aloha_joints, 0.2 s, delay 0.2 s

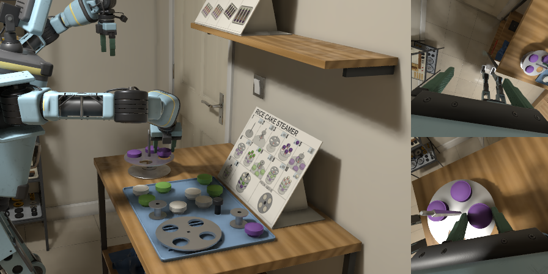R joints 111 40 -110 92 -71 47 -30, 542 -137 97, 14 48 -87, 96 -29 -1, 54. L joints 135 45 -88 81 -72 115 -139, 481 310 403, 0 0 -100, 0 -100 0, 110. Torso joints 485. Base. Camera -163 -1718 725, 46 83 -32, 88 -48 2
[2.348, 0.787, -1.538, 1.416, -1.251, 2.006, -2.434, 1.00, 1.929, 0.701, -1.913, 1.606, -1.239, 0.823, -0.526, 0.49, 0.485, 0.000, 0.000, 0.000]

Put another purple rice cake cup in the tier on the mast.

[2.348, 0.786, -1.539, 1.415, -1.252, 2.006, -2.434, 1.00, 1.899, 0.695, -1.917, 1.593, -1.254, 0.799, -0.537, 0.45, 0.485, 0.000, 0.000, 0.000]
